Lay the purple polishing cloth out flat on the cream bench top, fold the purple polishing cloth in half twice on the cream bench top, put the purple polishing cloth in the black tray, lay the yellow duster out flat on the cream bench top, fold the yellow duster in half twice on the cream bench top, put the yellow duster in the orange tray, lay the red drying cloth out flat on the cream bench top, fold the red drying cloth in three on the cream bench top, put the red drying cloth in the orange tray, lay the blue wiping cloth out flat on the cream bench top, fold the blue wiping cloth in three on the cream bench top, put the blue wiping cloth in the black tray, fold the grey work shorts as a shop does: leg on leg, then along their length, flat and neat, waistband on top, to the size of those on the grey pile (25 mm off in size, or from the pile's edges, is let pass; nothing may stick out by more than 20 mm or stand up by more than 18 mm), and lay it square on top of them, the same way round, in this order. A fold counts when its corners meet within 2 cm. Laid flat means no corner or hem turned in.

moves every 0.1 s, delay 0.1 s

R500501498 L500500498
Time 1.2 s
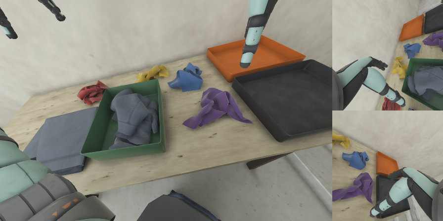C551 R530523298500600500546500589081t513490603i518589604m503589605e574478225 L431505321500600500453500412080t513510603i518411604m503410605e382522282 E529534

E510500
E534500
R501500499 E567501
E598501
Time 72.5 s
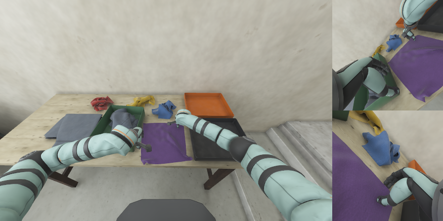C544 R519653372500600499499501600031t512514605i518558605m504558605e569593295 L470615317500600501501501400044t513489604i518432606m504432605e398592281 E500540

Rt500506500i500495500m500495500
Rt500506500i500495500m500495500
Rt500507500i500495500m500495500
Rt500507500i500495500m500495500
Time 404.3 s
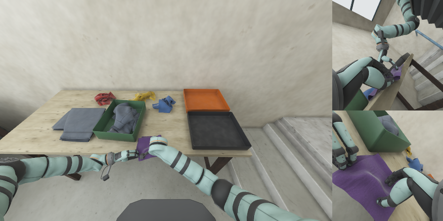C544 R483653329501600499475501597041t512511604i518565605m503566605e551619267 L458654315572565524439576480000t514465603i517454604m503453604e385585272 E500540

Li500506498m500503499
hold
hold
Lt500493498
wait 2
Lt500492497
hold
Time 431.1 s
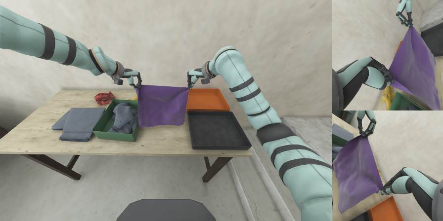C544 R529573366490599514442483580000t512534606i515541605m503540607e587577298 L465572365510598515440518422000t511465603i517455605m504452605e419496285 E500540

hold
R501503494499501499500 L499502493
R501505487499502499500 L500504486501500499500
R502507479499503499500 L501506477502500498500
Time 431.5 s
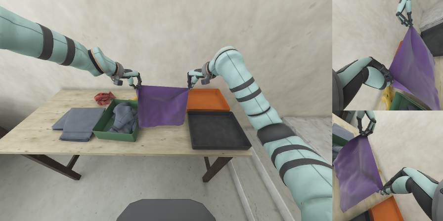C544 R529573364491599513443484581000t512534606i515541605m503540607e588577298 L465573363511598515440518422000t511465603i517455605m504452605e419496284 E500540

R501508472498503499500e510507491 L501507471502500498500
R501508469498503498500 L502507470503500498500
R502508470498503498500 L502507471503500498500
R502509470498503499500 L501508470502500498500
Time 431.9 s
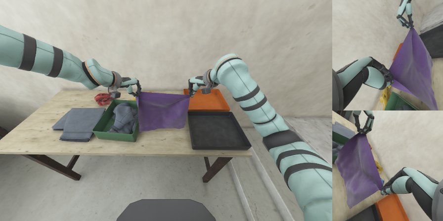C544 R529576352494599512447487584000t512534606i515541605m504539606e594580294 L467576351514597520441524423000t511465603i517455605m503452605e409496279 E500540

R501509470497503499500 L502508470502500498500
R501509470497503498500 L502508470502500498500
R501508471497503498500e510500494 L501508470502500498500
R500509476498503499500 L501509475502500498500
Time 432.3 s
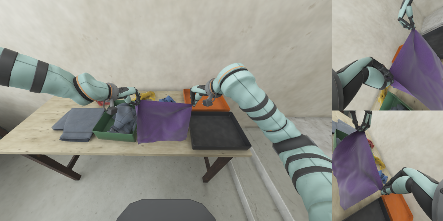C544 R530579340496599510450490586000t512534606i515541605m504539606e598580291 L467578340517596523441529424000t511465603i517455605m503453605e403497276 E500540

R500511483498502499500 L501511483501500498500
R501514495 L501514494e489516506
R501517504 L501517503
R500517508 L500518507
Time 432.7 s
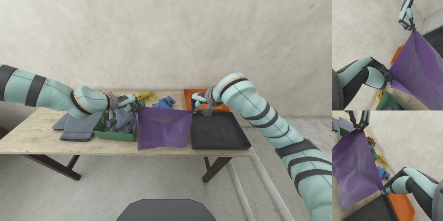C544 R530584336497600508453492588000t512534606i515541605m504538606e600582289 L468583335519595524442531424000t511465603i517455605m503453605e397503276 E500540

R500516509 L499517509
R500516511 L499515511
R500515513 L500514514
R501514515 L500515516
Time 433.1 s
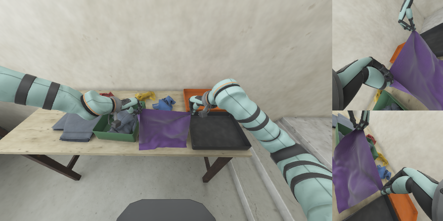C544 R530591341497600507452492588000t512534606i515541605m504538606e598587287 L468590340519595524442531424000t511465603i517455605m503453605e397509281 E500540

R501514516 L500515516
R501514517 L500514516
R500513516e490509501 L500514517501500500500
R500513516 L500514517
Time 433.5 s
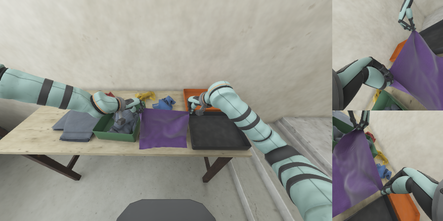C544 R530597349497600507452493588000t512534606i515541605m504538606e595590287 L468596348519595524442531425000t511465603i517455605m503453605e399516287 E500540

R500514517 L499514517
R500514517 L499514517
R500514517 L499515516
R500515516 L500515516
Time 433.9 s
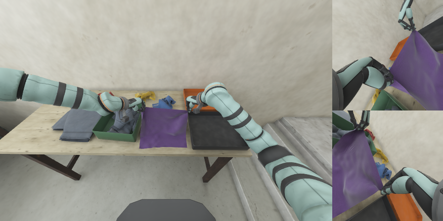C544 R530603356497600507452493588000t512534606i515541605m504538606e591593287 L468602356519595524442531425000t511465603i517455605m503453605e400522291 E500540

R501515515 L500514516
R502515515 L500515516
R501514516 L500515515
R500514517 L500514515
